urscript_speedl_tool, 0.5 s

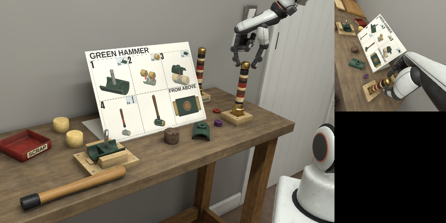R 304 330 1226, 0 100 0, -95 0 31, 20, tips 19 35 177, 25 91 179, 9 63 99, -14 59 89, -30 58 80. Base. Camera 561, 3 41 91, 100 -7 0

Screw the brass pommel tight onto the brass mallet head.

speedl(in_tool([0.000, 0.000, 0.000, 0.00, 0.00, 0.00]), a=5)
rq_move(255)
set_thumb([-0.019, 0.033, -0.001])
set_index([0.019, -0.032, -0.004])
set_middle([0.000, 0.000, 0.000])
set_ring([0.000, 0.000, 0.000])
set_little([0.000, 0.000, 0.000])
set_base([0.000, 0.000, 0.000])
